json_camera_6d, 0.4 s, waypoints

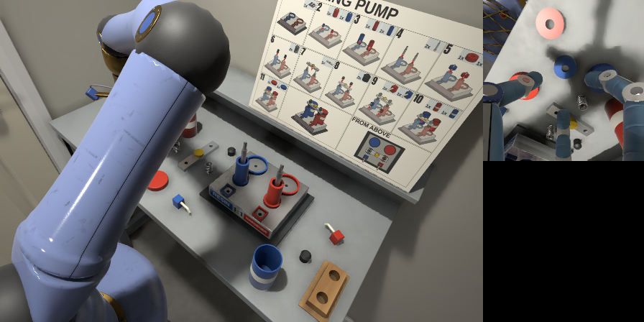R -256 -68 718, -8 68 72, 49 -60 63, 57, tips 0 -36 147, 32 18 146, -32 18 147. Base. Camera 589, 8 -68 -73
{"arm": {"position": [-0.256, -0.068, 0.718], "rotation": [-0.866, -0.408, 0.290, 0.494, -0.603, 0.626], "gripper": 0.057, "thumb": [0.000, -0.036, 0.147], "index": [0.032, 0.018, 0.146], "middle": [-0.032, 0.018, 0.147]}, "base": [0.000, 0.000, 0.000]}

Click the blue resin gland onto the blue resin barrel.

{"arm": {"position": [-0.265, -0.018, 0.774], "rotation": [-0.880, -0.395, 0.264, 0.467, -0.615, 0.635], "gripper": 0.057, "thumb": [0.000, -0.036, 0.147], "index": [0.032, 0.018, 0.147], "middle": [-0.032, 0.018, 0.146]}, "base": [0.000, 0.000, 0.000]}
